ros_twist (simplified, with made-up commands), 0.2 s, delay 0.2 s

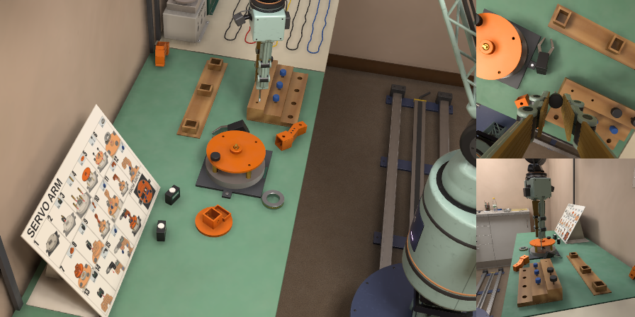R 621 -222 180, 0 -1 -100, 30 -95 1, 24. Base. Camera 419 1253 1339, 12 -70 -71, -98 -21 4

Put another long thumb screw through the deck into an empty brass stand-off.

twist: {linear: {x: -0.011, y: 0.066, z: 0.004}, angular: {x: -0.04, y: 0.00, z: 0.70}}
gripper: {position: 0.014}
cmd_vel: {linear: {x: 0.000, y: 0.000}, angular: {z: 0.00}}
